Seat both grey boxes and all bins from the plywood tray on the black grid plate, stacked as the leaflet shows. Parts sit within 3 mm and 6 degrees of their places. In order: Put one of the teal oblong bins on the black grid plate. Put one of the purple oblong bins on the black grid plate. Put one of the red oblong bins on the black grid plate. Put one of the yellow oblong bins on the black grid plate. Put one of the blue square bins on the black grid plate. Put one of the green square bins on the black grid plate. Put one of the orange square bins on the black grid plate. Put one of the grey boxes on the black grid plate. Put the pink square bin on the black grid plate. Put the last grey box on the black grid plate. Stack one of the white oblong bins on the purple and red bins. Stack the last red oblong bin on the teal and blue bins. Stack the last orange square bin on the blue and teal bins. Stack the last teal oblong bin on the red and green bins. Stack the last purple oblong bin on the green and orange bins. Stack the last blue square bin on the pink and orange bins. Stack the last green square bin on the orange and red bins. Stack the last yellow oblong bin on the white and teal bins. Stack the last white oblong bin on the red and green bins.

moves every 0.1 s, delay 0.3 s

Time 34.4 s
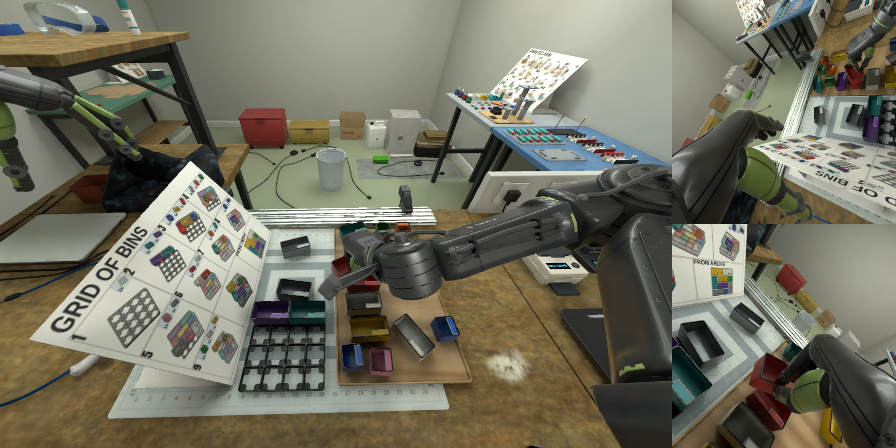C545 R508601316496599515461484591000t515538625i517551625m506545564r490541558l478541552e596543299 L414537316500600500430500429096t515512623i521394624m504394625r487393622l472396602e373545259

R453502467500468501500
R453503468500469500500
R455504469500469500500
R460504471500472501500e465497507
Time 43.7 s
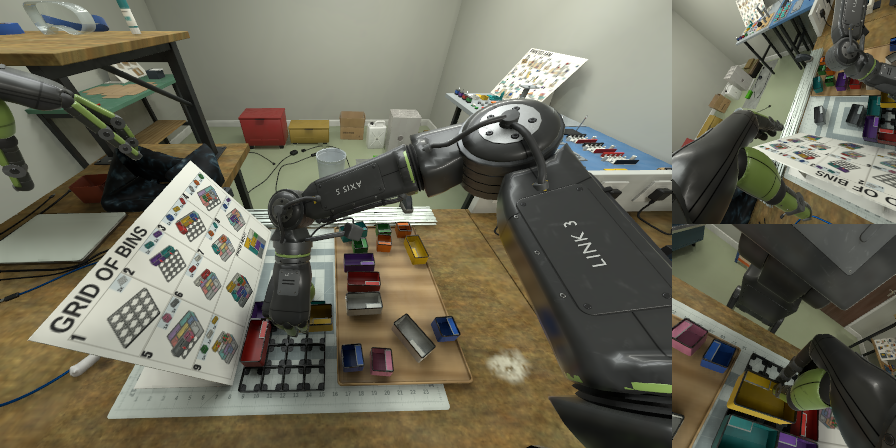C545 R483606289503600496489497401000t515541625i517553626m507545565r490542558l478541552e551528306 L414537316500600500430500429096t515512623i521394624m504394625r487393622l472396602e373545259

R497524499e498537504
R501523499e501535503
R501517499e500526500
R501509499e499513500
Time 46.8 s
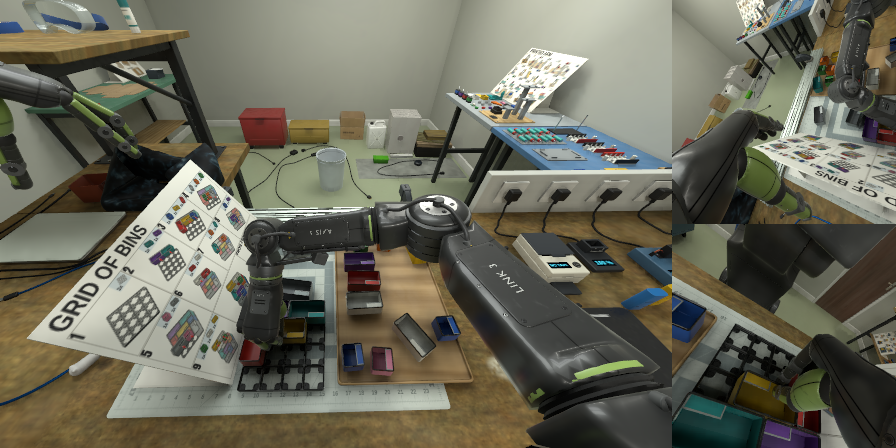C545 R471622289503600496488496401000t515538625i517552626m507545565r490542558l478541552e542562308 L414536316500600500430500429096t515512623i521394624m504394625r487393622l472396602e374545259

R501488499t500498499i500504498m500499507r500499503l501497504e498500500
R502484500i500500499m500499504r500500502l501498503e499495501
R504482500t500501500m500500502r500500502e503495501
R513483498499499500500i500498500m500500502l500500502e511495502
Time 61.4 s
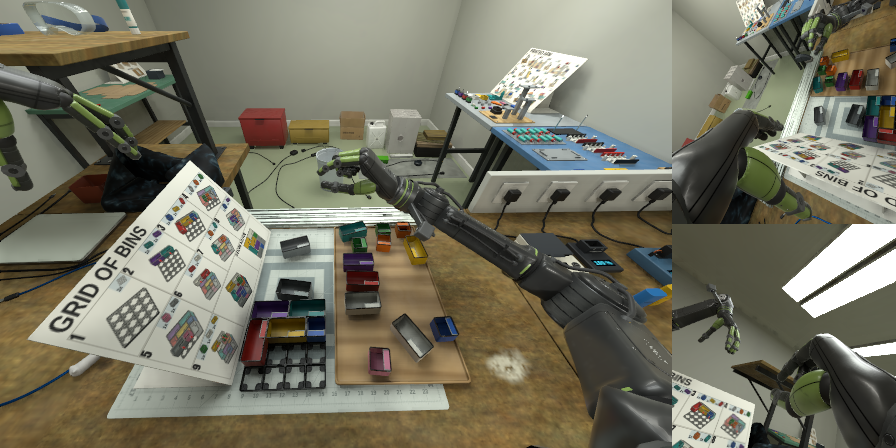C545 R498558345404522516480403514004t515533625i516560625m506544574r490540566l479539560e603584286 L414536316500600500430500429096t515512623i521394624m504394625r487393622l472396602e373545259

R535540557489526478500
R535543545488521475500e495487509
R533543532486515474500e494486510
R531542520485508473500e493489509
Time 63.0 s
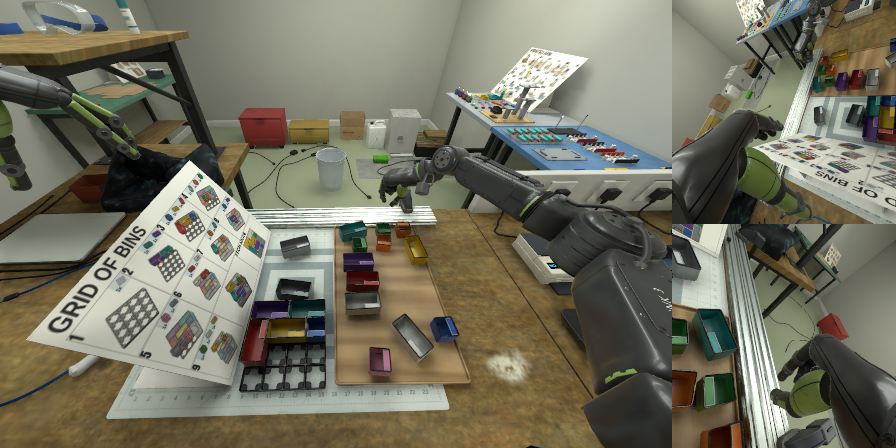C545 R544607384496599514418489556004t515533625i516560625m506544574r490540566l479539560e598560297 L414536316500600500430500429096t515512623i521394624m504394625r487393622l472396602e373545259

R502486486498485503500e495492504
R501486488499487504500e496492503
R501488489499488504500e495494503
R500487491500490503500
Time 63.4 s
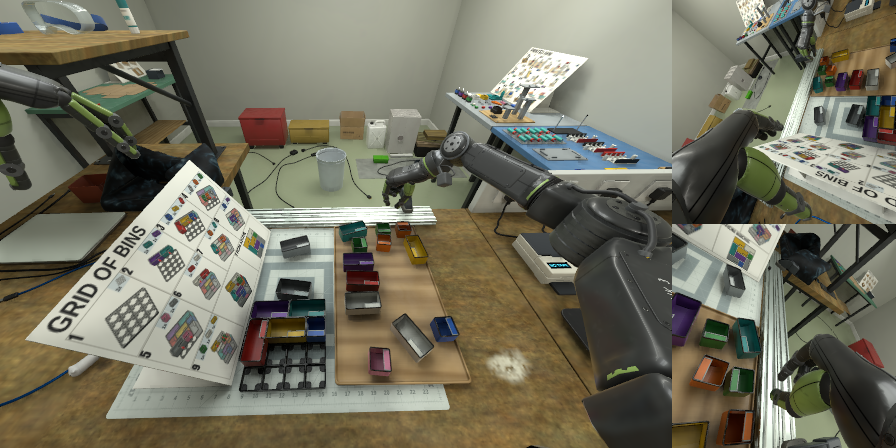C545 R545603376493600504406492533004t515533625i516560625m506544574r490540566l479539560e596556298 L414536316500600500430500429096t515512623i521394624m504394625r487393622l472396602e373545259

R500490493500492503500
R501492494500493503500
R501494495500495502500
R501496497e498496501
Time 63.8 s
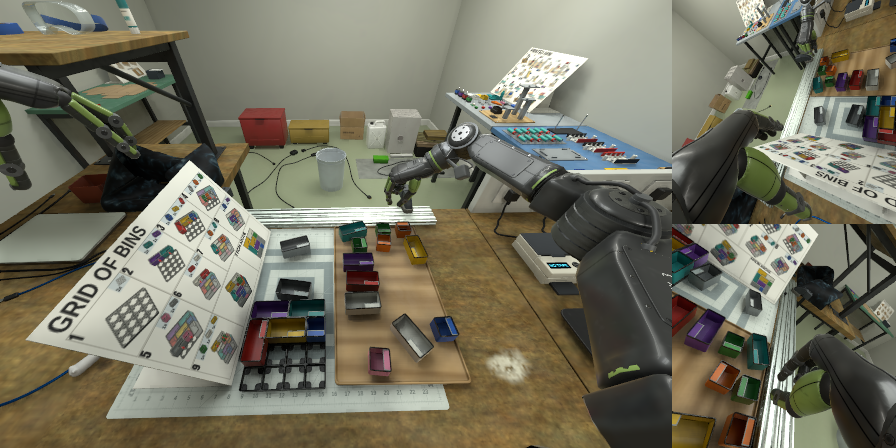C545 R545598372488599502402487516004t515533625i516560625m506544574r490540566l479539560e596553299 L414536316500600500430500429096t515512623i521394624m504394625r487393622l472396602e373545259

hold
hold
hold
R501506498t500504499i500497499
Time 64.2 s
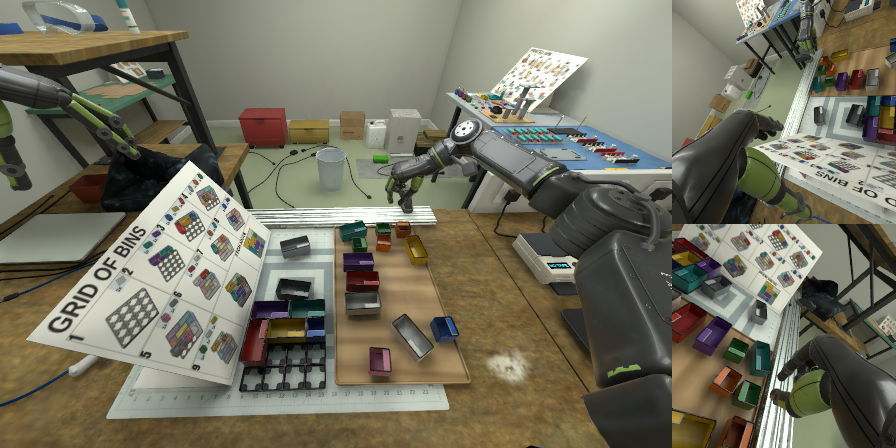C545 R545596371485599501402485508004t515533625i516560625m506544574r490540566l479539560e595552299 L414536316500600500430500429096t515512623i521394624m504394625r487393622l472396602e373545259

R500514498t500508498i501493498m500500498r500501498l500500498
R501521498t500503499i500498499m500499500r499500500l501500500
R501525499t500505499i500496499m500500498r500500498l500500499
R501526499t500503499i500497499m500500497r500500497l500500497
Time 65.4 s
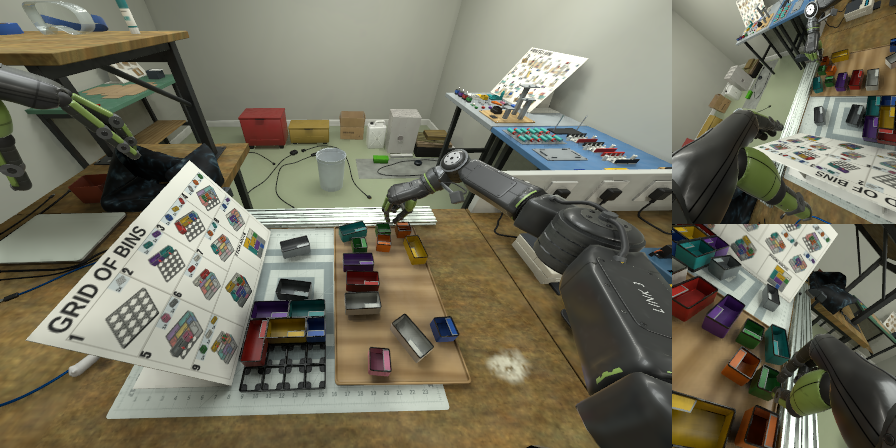C545 R545614370485599501402485509000t515536624i516558625m506544573r490541565l478539559e594561299 L414536316500600500430500429096t515512623i521394624m504394625r487393622l472396602e373545259

R502505502500499501500
R502510505e485505507
R500513504e487504505
R500512501
R500510499
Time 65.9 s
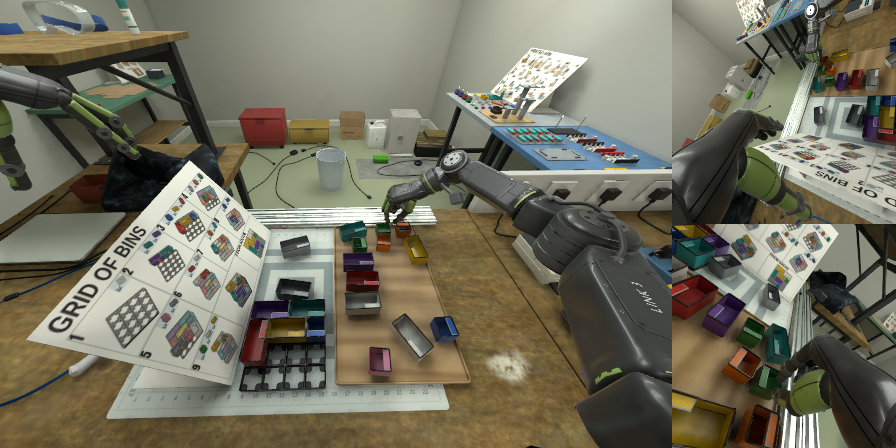C545 R545615371484599501402484508001t515535625i516558626m506544574r490540566l478539559e593562300 L414536316500600500430500429096t515512623i521394624m504394625r487393622l472396602e373545259

R501508498
R501505498
hold
hold
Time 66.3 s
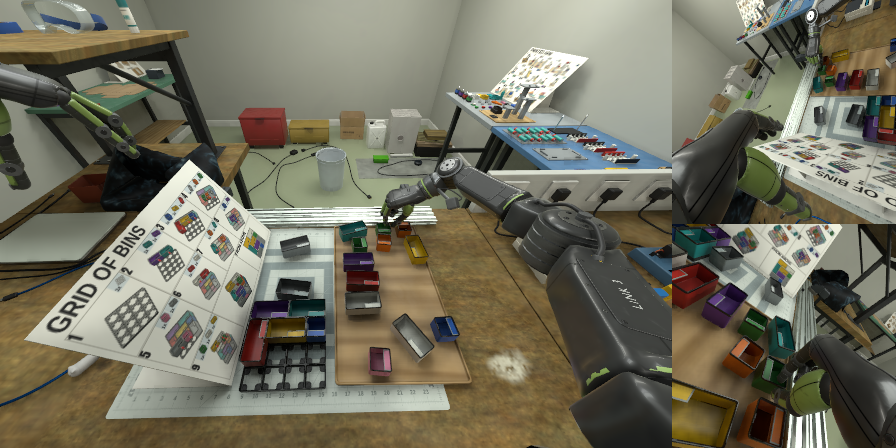C545 R545620372484599501402484508001t515535625i516558626m506544574r490540566l478539559e590564301 L414536316500600500430500429096t515512623i521394624m504394625r487393622l472396602e373545259

Rt500506500i500495500
hold
Rt500506500i501494500
Rt501503499i501496499
Rt501507497i501492497m500500498r500500499l501500499
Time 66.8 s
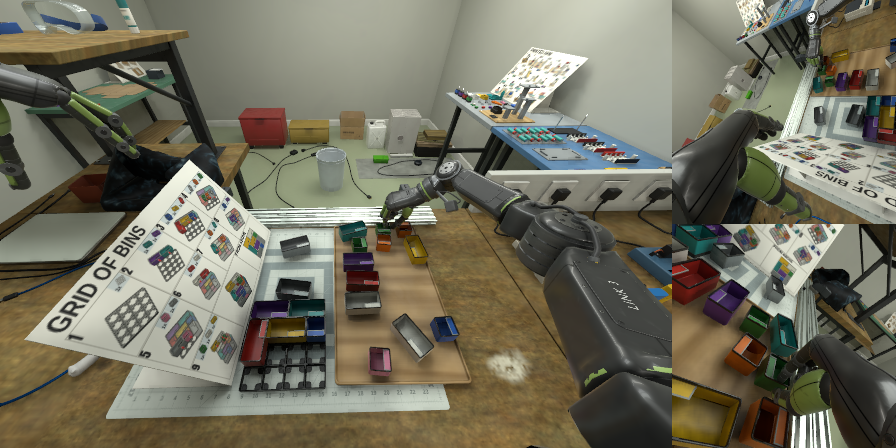C545 R545622372484599501402484508000t515536625i516557626m506544574r490540566l478539559e589565301 L414536316500600500430500429096t515512623i521394624m504394625r487393622l472396602e373545259

Rt501508497i501492497m500500497r500500497l501500497
R500498498t500509497i501492497m500500497
R500492498m500500497r500500497
R501484498t501508498m500500497r500500497l500500498
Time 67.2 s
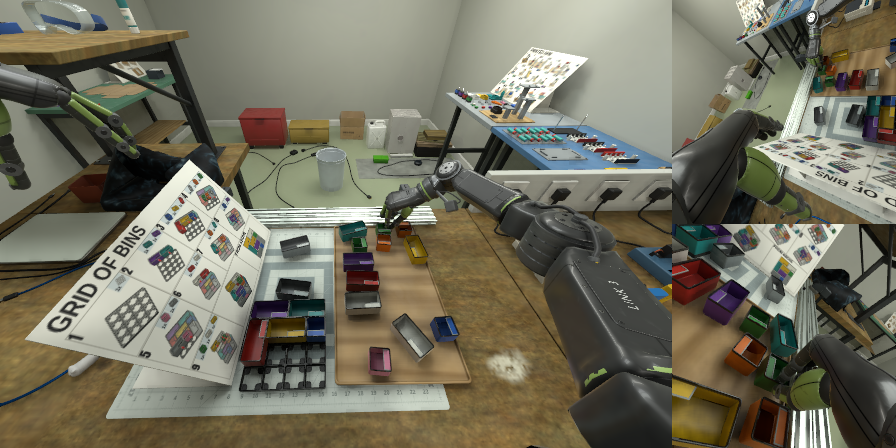C545 R545622372484599501402484508000t515540625i517553626m506544574r490540566l478539559e589565301 L414536316500600500430500429096t515512623i521394624m504394625r487393622l472396602e373545259

R502472498m500500497l500500498
R501463497m500500497r500500497l500501498
R497462494
R492467489m500500497r499501498l500501498e510483496
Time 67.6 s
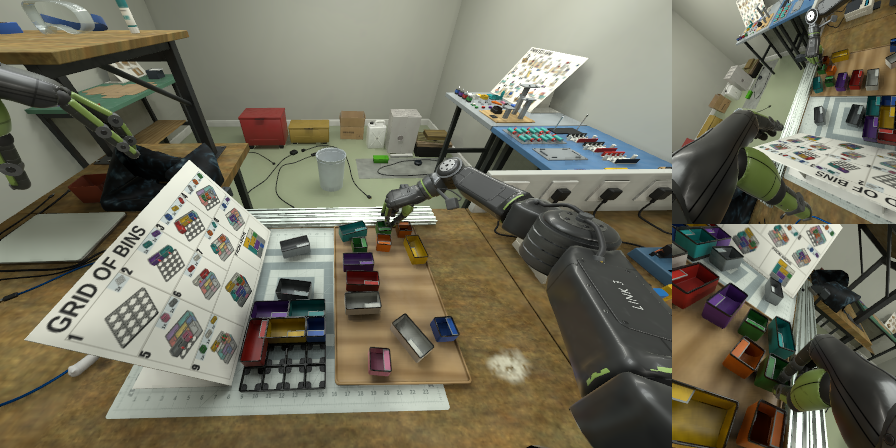C545 R545619372484599501402484508000t515541624i516553626m506544570r490540562l479539556e590563301 L414536316500600500430500429096t515512623i521394624m504394625r487393622l472396602e373545259

R485474480e515484493
R478478471
R472484463m500501499r500501499l500501499
R468485458
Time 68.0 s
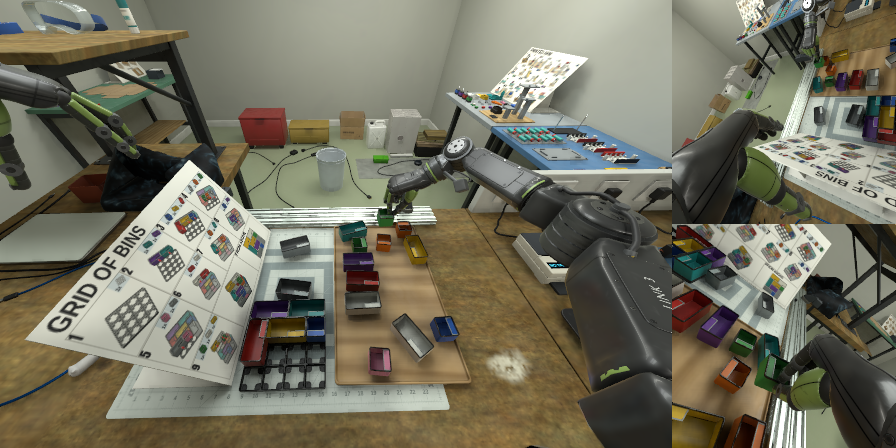C545 R543604370484599501402484508000t515541625i516553626m506544567r490540559l479540554e595557299 L414536316500600500430500429096t515512623i521394624m504394625r487393622l472396602e373545259

R466489455499500501500e513490490 Le501499502
R466491455
R467491454
R468490455499500500500
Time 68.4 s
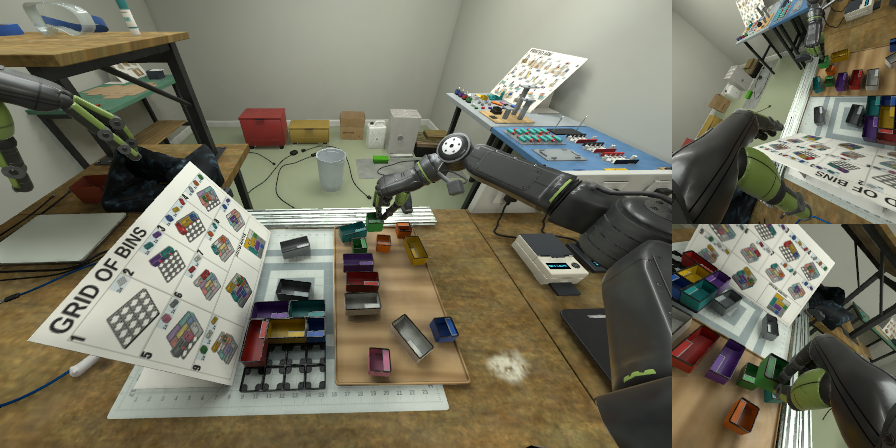C545 R531597356484599501402484508000t515541625i516553626m506545565r490541558l478541552e604552293 L414537316500600500430500429096t515512623i521394624m504394625r487393622l472396602e373545258

R468490456e499487500
R467490456e496484502
R468492456e492482504
R469496456499501501500
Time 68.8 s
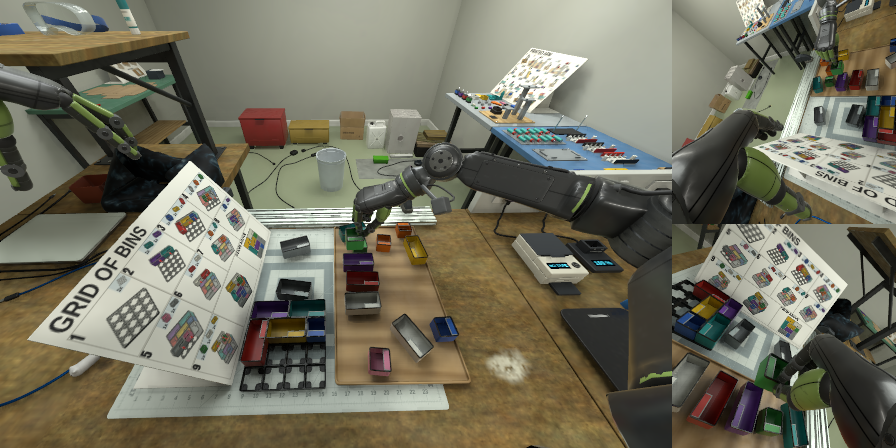C545 R516593337484599500402484508000t515541625i516553626m506545565r490542558l478541552e607547291 L414536316500600500430500429096t515512623i521394624m504394625r487393622l472396602e373545259

R468497456
R467496457
R468497457499500500500
R468500456
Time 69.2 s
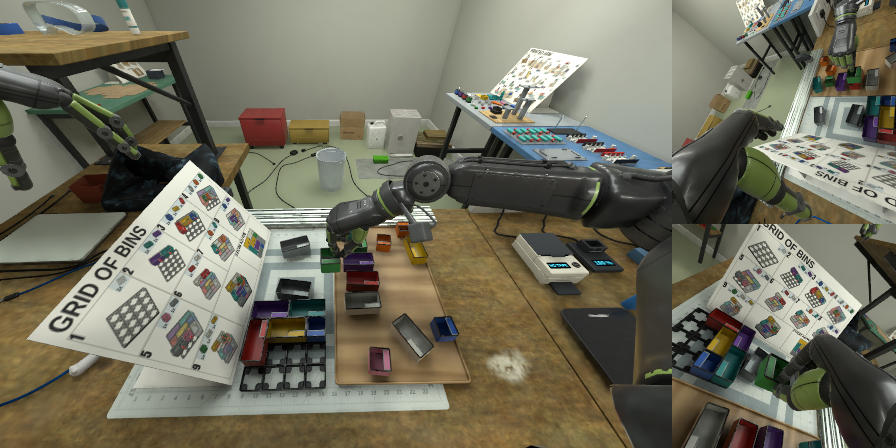C545 R502590318484599500402484509000t515541625i516553626m506545565r490542558l478541552e604540292 L414536316500600500430500429096t515512623i521394624m504394625r487393622l472396602e373545259

R468504456
R469509458
R475515466
R484521476
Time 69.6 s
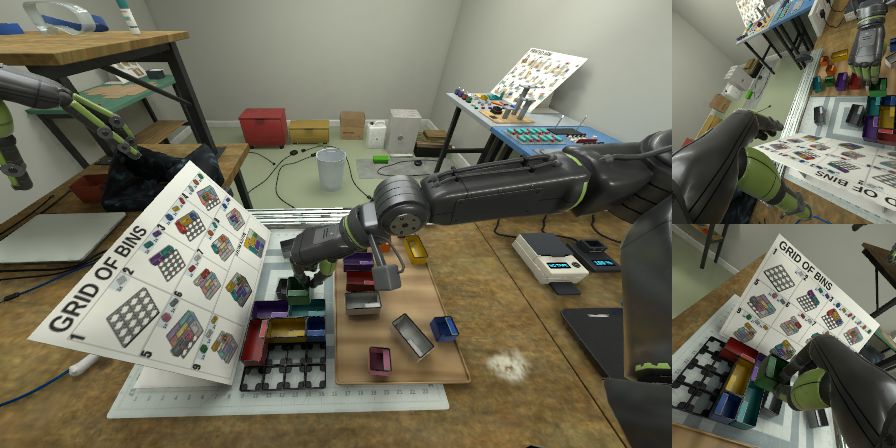C545 R487590300484599499402484509000t515541625i516553626m506545565r490542558l478541552e593531298 L414536316500600500430500429096t515512623i521394624m504394625r487393622l472396602e373545259

R493528487
R500535496e492534508
R502541499e496537506
R501541499
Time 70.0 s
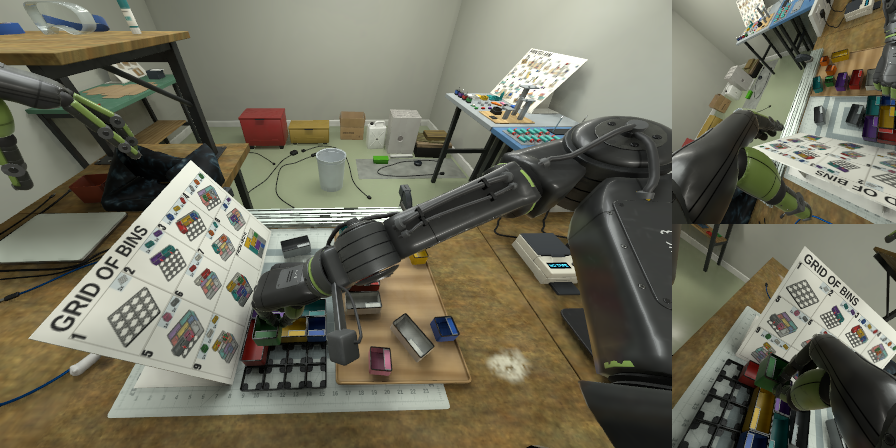C545 R476597286484599499402484509000t515541625i516553626m506545565r490542558l478541552e579533305 L414536316500600500430500429096t515512623i521394624m504394625r487393622l472396602e373545259

R501532499
R502520499
R502509500
hold
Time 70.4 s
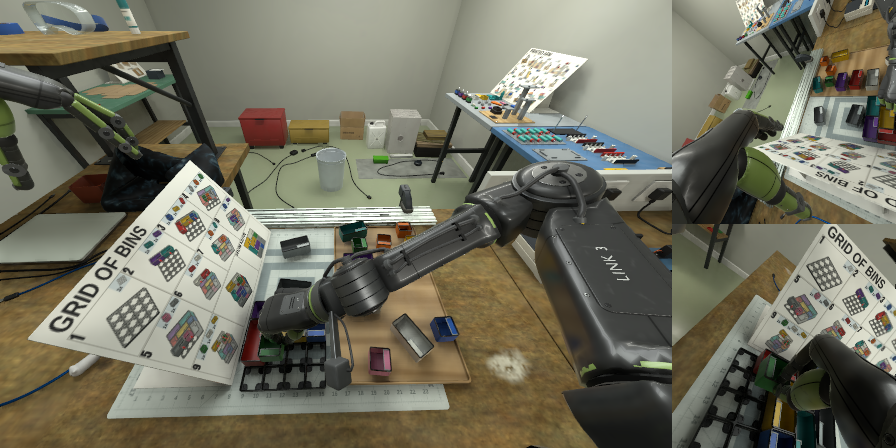C545 R475613285484599498402484509000t515541625i516553626m506545565r490542558l478541552e577549307 L414536316500600500430500429096t515512623i521394624m504394625r487393622l472396602e373545259

hold
hold
R501499499
hold
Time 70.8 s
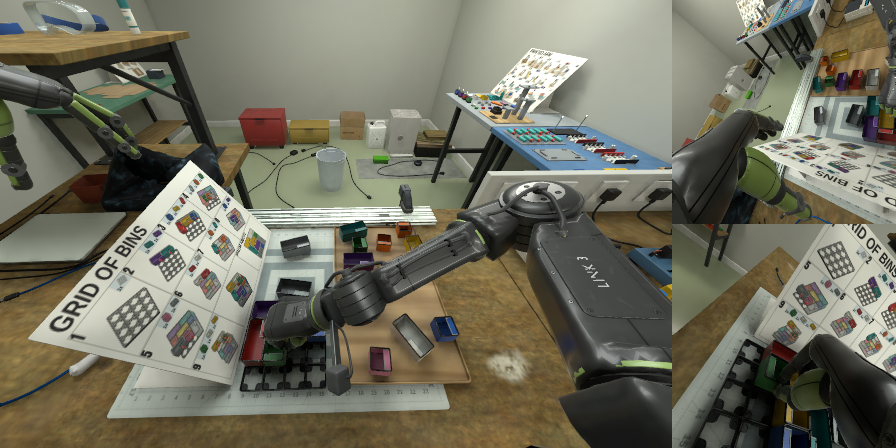C545 R476619285484599499402484509000t515541625i516553626m506545565r490542558l478541552e577554307 L414536316500600500430500429096t515512623i521394624m504394625r487393622l472396602e373545259

R500502500500501499500
R498504501
R499504501
R501503500
R502504499
R502504499
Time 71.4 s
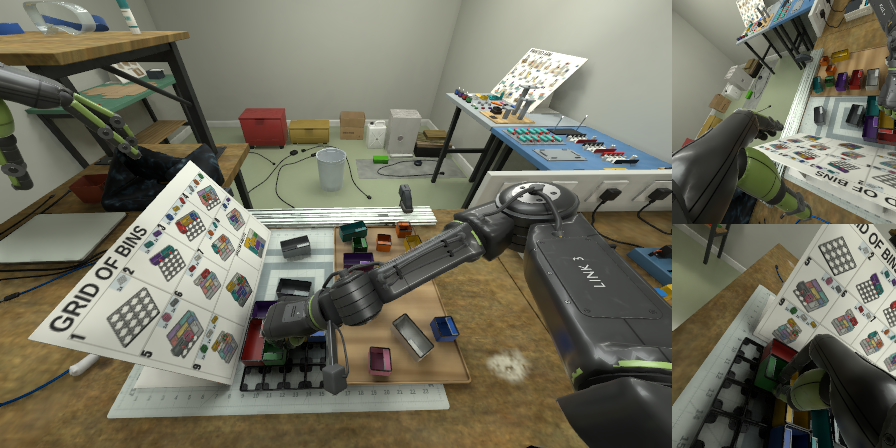C545 R475620286485599499402485510000t515541625i516553626m506545565r490542558l478541552e576555307 L414536316500600500430500429096t515512623i521394624m504394625r487393622l472396602e373545259

R502503499
hold
hold
Rt502506498i501494498
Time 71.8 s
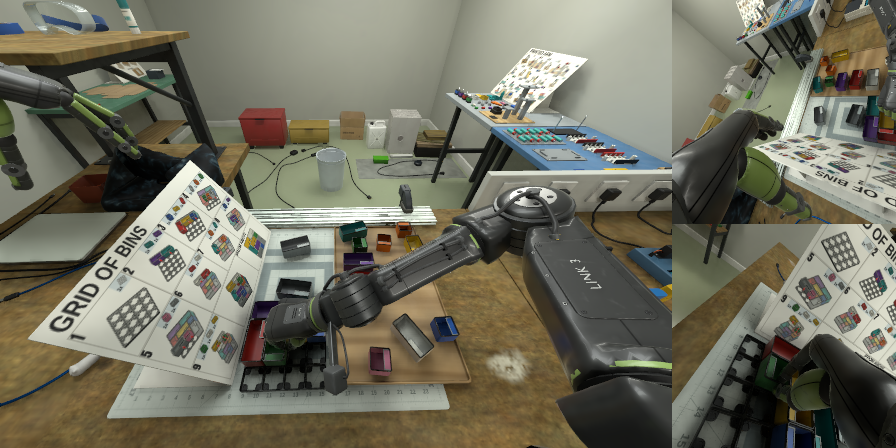C545 R475622286485599499402485510000t515541625i516553626m506545565r490542558l478541552e576557307 L414536316500600500430500429096t515512623i521394624m504394625r487393622l472396602e373545259

R501499498t500502499i500498499
Rt500499500i500501500
R500498497t500497500i500503500
Rt500495500i499505500
R500496499t500493500i499507500m500500502r500500503l500500502
R501489499t500495500i499505500m500499507r500500504l501497503
R502480500500500500500i500502500r500499503l501498504
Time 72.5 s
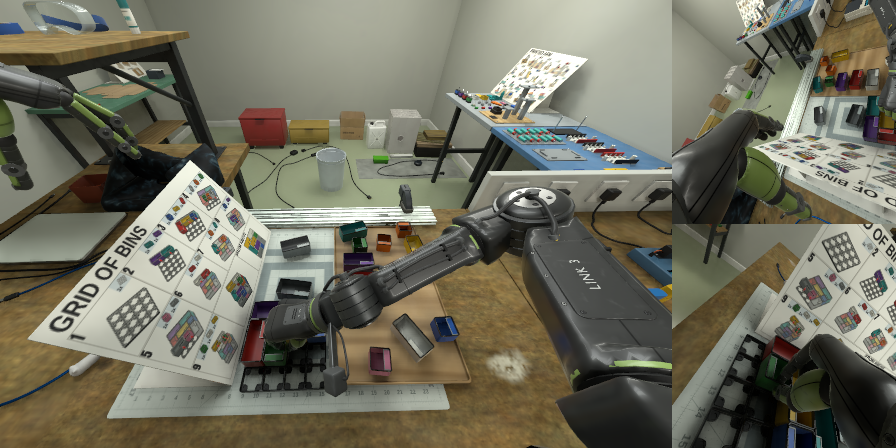C545 R475622285485599499402485510000t514539625i516555626m506545565r490542558l478541552e576557307 L414536316500600500430500429096t515512623i521394624m504394625r487393622l472396602e373545259

R506467503m500500504r500500502l500499502
R510457508m500500502r500500502l500500502e510452494
R518463517500501500500m500500502r500500502l500500502e520452489
R526477524500502500500r500500502e526461484
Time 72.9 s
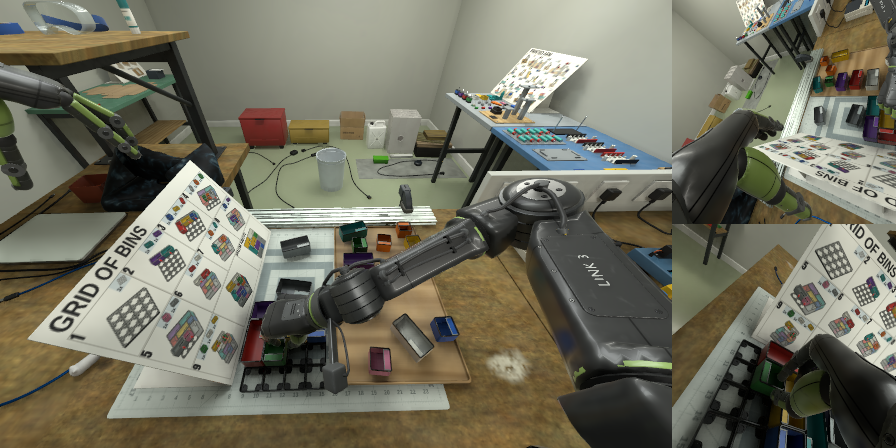C545 R476616285485599499402485510004t514533624i516561626m506544571r490541561l479539556e576553307 L414536316500600500430500429096t515512623i521394624m504394625r487393622l472396602e373545259

R533487532500502500500m500500502r500500502l500500502e530469481
R537493537500502500500r500500502e529474479
R537497538501502500500
R536502537501502500500r500499501l501500501
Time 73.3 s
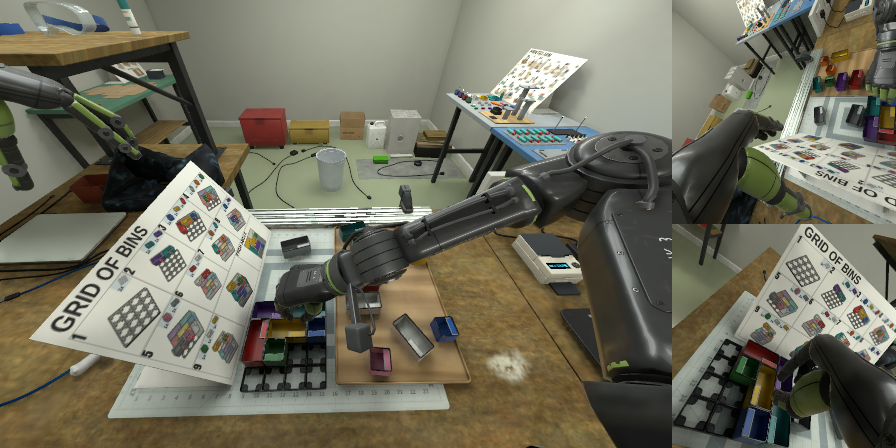C545 R484603294485599499402485512004t515533624i516560626m506544573r490541564l478539558e585535303 L414536316500600500430500429096t515512623i521394624m504394625r487393622l472396602e373545259

R536504538501502500500r500499501
R537506539500502500500
R538508539500502500500
R538509538501502500500
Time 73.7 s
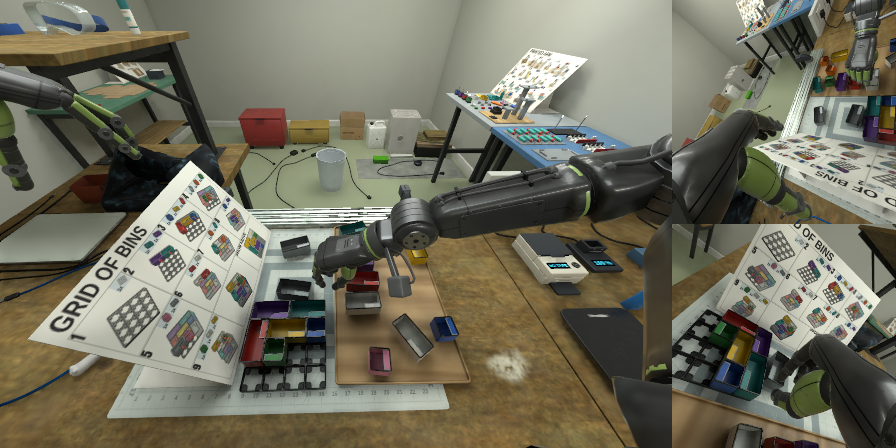C545 R500603311484599501402485515004t515533624i516560626m506544574r490541566l479539559e598530294 L414536316500600500430500429096t515512623i521394624m504394625r487393622l472396602e373545259

R538509538501502500500
R537509539501502500500e507517495
R536510539501502500500
R535510539501502499500
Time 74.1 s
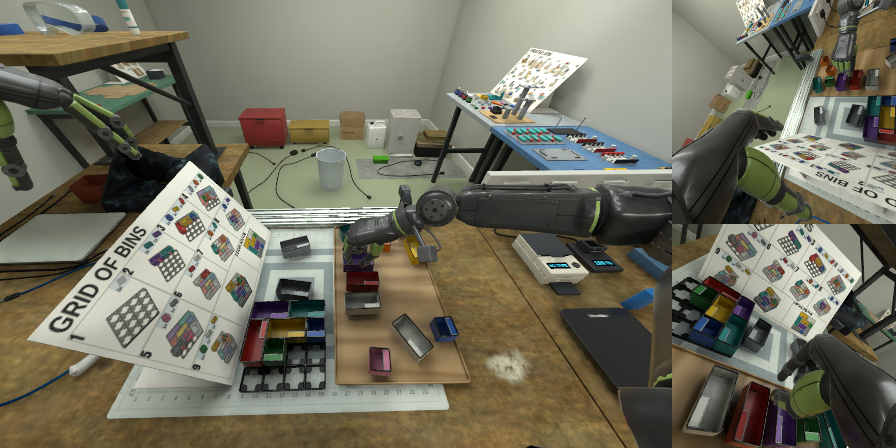C545 R516607328484599501403484519004t515533624i516560626m506544574r490540566l479539560e609543288 L414536316500600500430500429096t515512623i521394624m504394625r487393622l472396602e373545259

R535509540501503499500
R534509539
R529507531501502500500
R522505522e494505505
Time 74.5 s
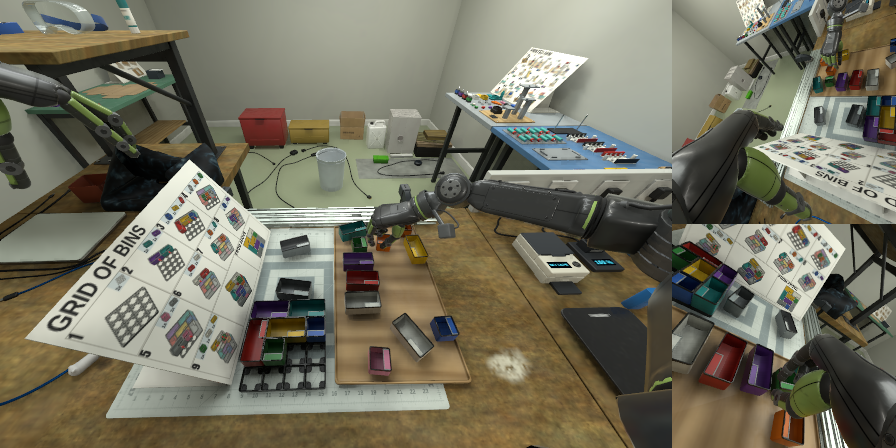C545 R531610345485599502404484522004t515533624i516560626m506544574r490540566l479539560e612549287 L414536316500600500430500429096t515512623i521394624m504394625r487393622l472396602e373544259

R512502511
hold
hold
hold
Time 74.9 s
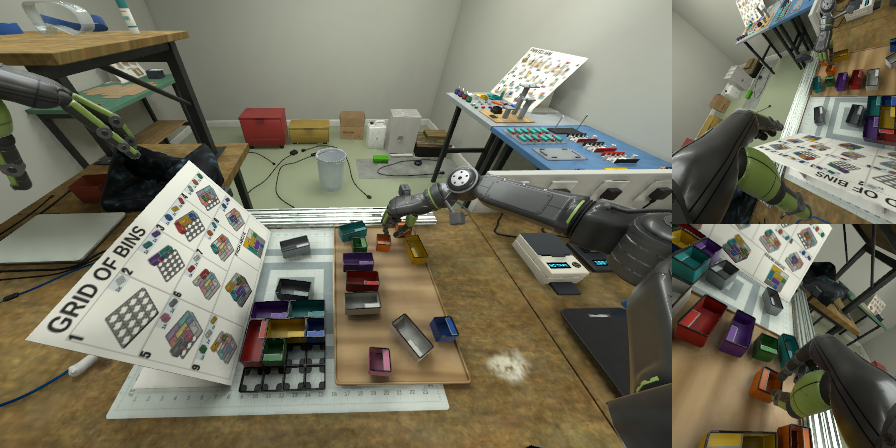C545 R543614358484599503404484524004t515533624i516560626m506544574r490540566l479539560e609555288 L414536316500600500430500429096t515512623i521394624m504394625r487393622l472396602e373545259

hold
hold
R501505501
R502510502
R501513500
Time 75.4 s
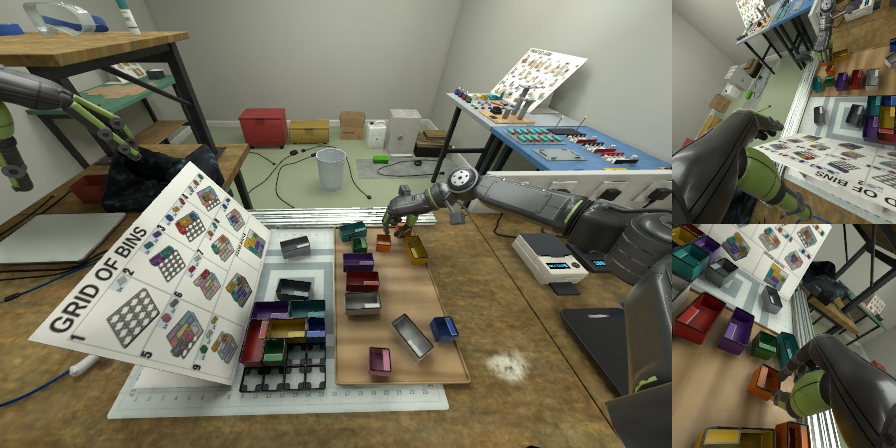C545 R543615358485599504404484524004t515533624i516560626m506544574r490540566l479539560e609555289 L414537316500600500430500429096t515512623i521394624m504394625r487393622l472396602e373545258

R501513499
R501512498
R501509498
R500504499
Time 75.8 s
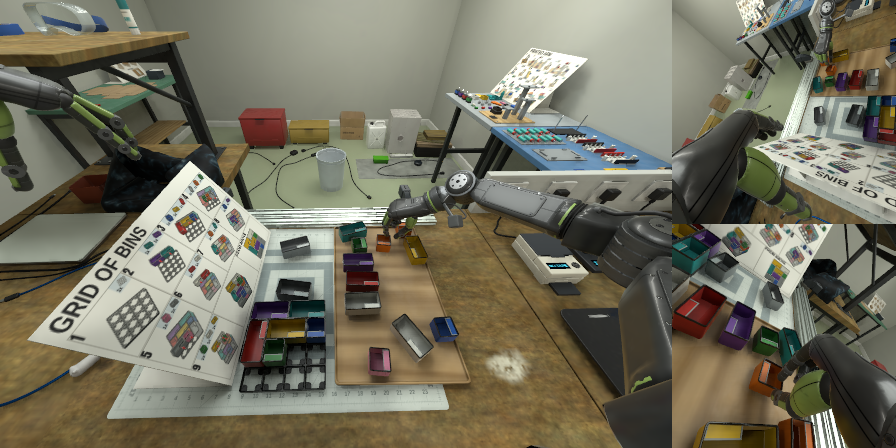C545 R543618359485599504404484524004t515533624i516560626m506544574r490540566l479539560e608557289 L414537316500600500430500429096t515512623i521394624m504394625r487393622l472396602e373545258

R500501499
hold
hold
Rt500505500i500495500
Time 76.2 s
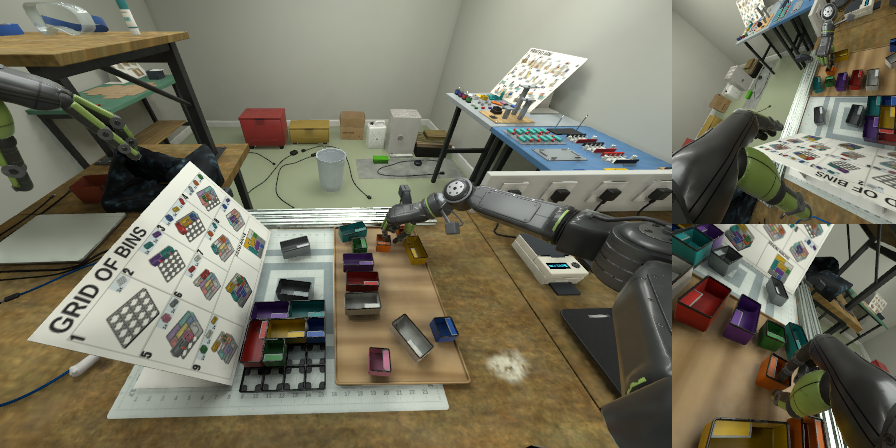C545 R543623358485599504404484524004t515533624i516560626m506544574r490540566l479539560e608559290 L414537316500600500430500429096t515512623i521394624m504394625r487393622l472396602e372545258

hold
Rt500505500i500494500
Rt501505500i501494500
R501498499t501505500
R500492499t500501499i500497499
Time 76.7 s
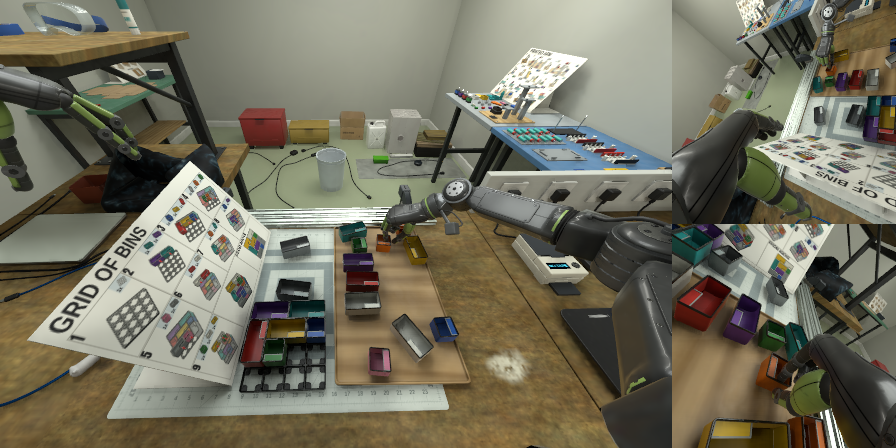C545 R543623358485599504404484524000t515536625i516557626m506544574r490540566l479539560e608559290 L414537316500600500430500429096t515512623i521394624m504394625r487393622l472396602e373545258

R499484498t500505498i501494498m500500499r500500499l500500499
R497475495t500507497i501492497m500500497r500500497l500500497e503486499
R494470490t501508497e505482497
R487470479500499500500m500500497r500500497e508483494
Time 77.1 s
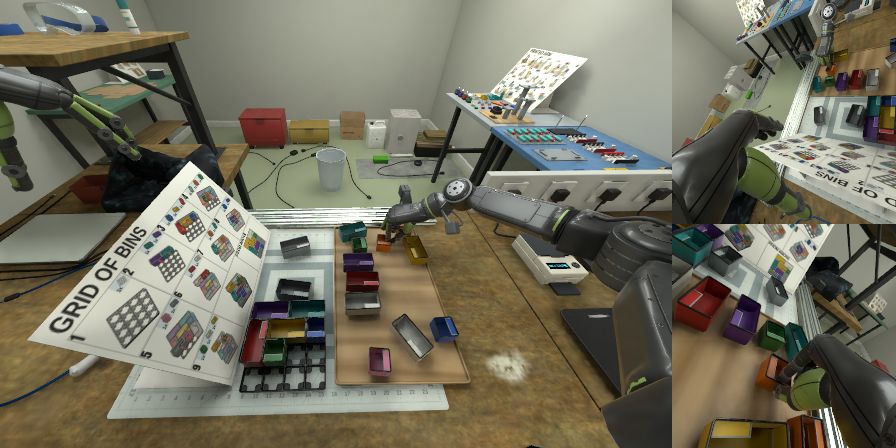C545 R543622358485599504404484524000t515539625i516553626m506544574r490540566l479539560e608559289 L414537316500600500430500429096t515512623i521394624m504394625r487393622l472396602e373545258

R479473468t501507498m500500497r500500497l501501498e509482491
R472480460499498500500m500500497l501501498
R468485457499497501500m500500497r500500497l501501498
R469491457499497501500m500500497r500500497l500500498
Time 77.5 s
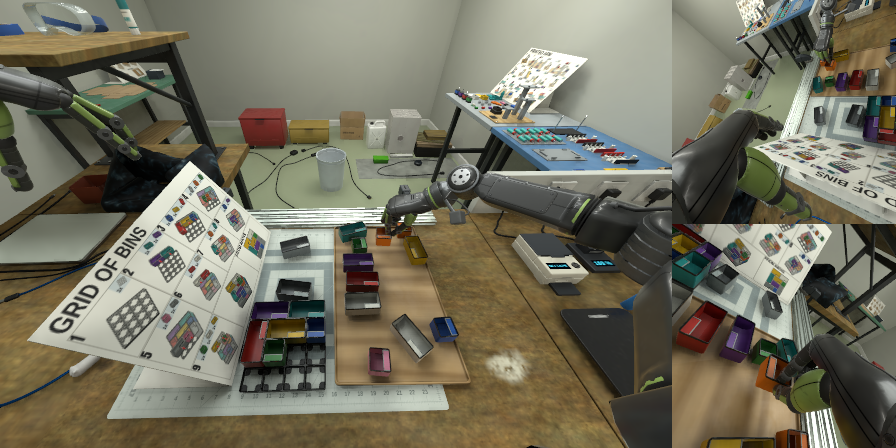C545 R540610354485599504404484523000t515540624i516552626m506544571r490540563l479539557e611552287 L414537316500600500430500429096t515512623i521394624m504394625r487393622l472396602e372545258

R470495457499498500500e500487499
R471497458499498500500m500500497r500501498l500501498e495486503
R470499457499497500500e492486506
R470501456e489486508
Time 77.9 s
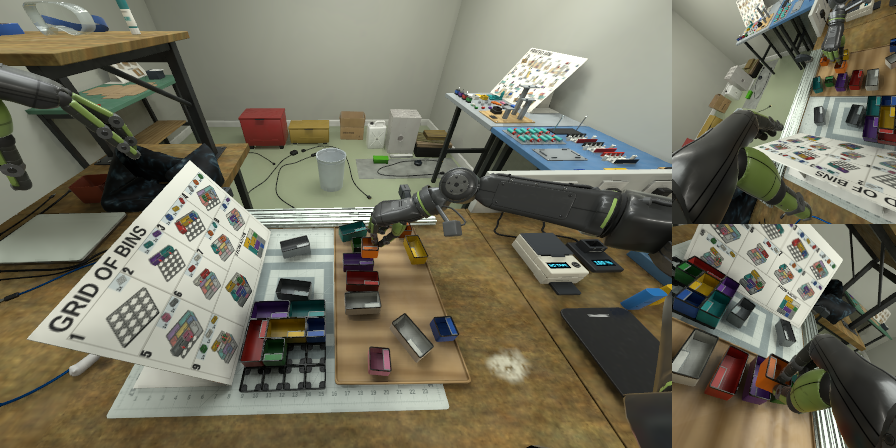C545 R527604337484599503403484520000t515540624i516552626m506544567r490540560l479540554e614546284 L414536316500600500430500429096t515512623i521394624m504394625r487393622l472396602e373545259

R469499455499498501500r499502499e485480510
R467499455499498501500e478477514
R466499456499498500500
R467501456499497500500
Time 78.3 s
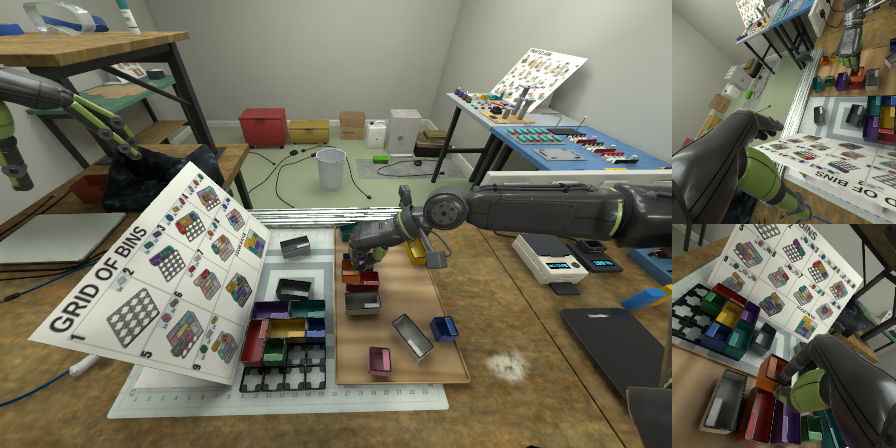C545 R513604319485599501403485517000t515540624i516552626m506544565r490541558l479541552e611540286 L414536316500600500430500429096t515512623i521394624m504394625r487393622l472396602e373545259

R469504457
R473505461499498501500
R477504467
R483505476
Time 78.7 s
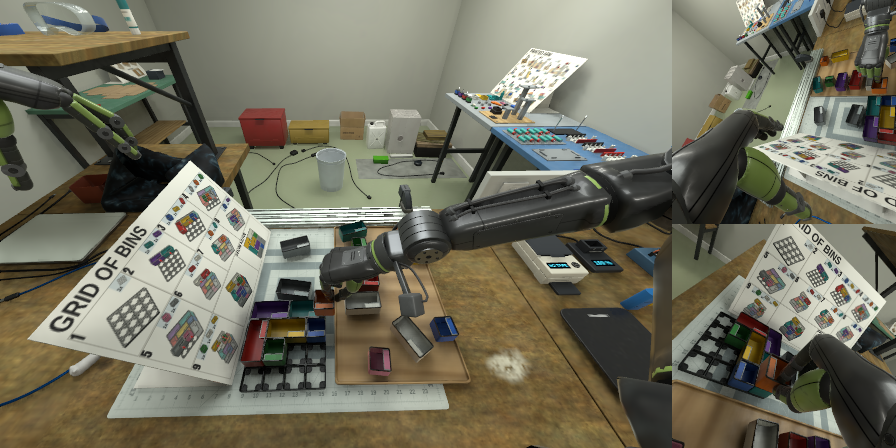C545 R499604300485599500402485514000t515540624i516552626m506544564r490542557l479541552e599530294 L414536316500600500430500429096t515512623i521394624m504394625r487393622l472396602e373545259

R490508483
R496511491
R500514496
R502518499500499500500
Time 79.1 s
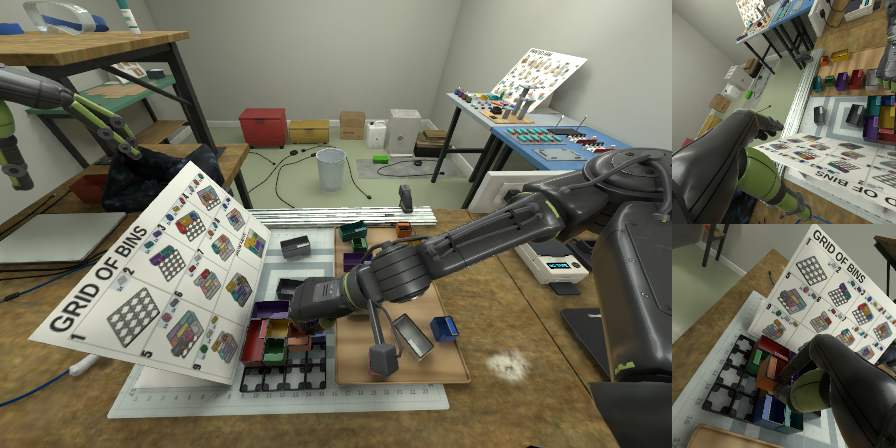C545 R488606286484599498402485512000t515540624i516552626m506544564r490542557l479541552e590540301 L414536316500600500430500429096t515512623i521394624m504394625r487393622l472396602e373545259

R502521499
R501519499
R501516498
R501509498
